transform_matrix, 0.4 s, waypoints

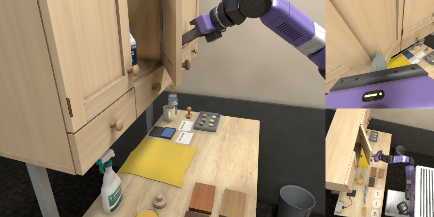R 864 -327 1560, 81 -28 -51, -35 -94 -5, 0. Camera 634 450 1722, 32 -84 -44, -94 -34 -2
matrix: 0.463 -0.351 0.814 0.864 -0.218 -0.935 -0.279 -0.327 0.859 -0.049 -0.509 1.560; gripper: 0.000

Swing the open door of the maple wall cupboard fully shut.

matrix: 0.523 -0.258 0.812 0.930 -0.142 -0.966 -0.216 -0.306 0.840 -0.003 -0.542 1.558
